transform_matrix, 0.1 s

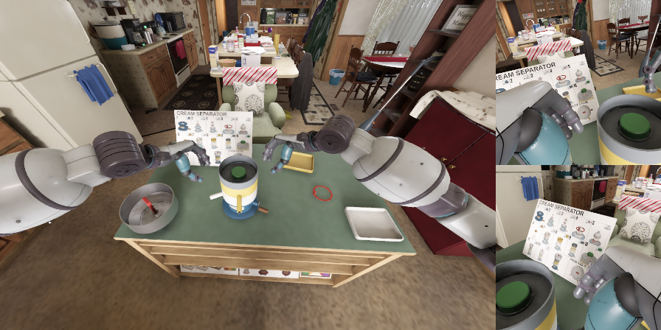R 645 -87 1016, -13 45 -89, 96 29 1, 49, tips 21 23 153, 30 93 154, 6 93 154. L 594 164 1033, 6 -42 -91, -99 11 -11, 50, tips 21 -23 153, 30 -93 155, 6 -93 154. Base. Head 0 45. Camera 190 0 1459, 71 0 -71, 0 -100 0
right matrix: -0.265 0.956 -0.126 0.645 0.846 0.293 0.446 -0.087 0.464 0.012 -0.886 1.016; gripper: 0.049; thumb: 0.021 0.023 0.153; index: 0.030 0.093 0.154; middle: 0.006 0.093 0.154
left matrix: -0.148 -0.987 0.057 0.594 -0.901 0.110 -0.420 0.164 0.408 -0.113 -0.906 1.033; gripper: 0.050; thumb: 0.021 -0.023 0.153; index: 0.030 -0.093 0.155; middle: 0.006 -0.093 0.154
base: 0.000 0.000 0.000
head: 0.002 0.784

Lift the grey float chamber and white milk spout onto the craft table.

right matrix: -0.208 0.972 -0.107 0.651 0.846 0.234 0.479 -0.086 0.490 0.009 -0.871 1.003; gripper: 0.050; index: 0.029 0.093 0.154
left matrix: -0.001 -0.996 0.092 0.589 -0.898 -0.040 -0.438 0.162 0.440 -0.083 -0.894 1.024; index: 0.030 -0.092 0.155
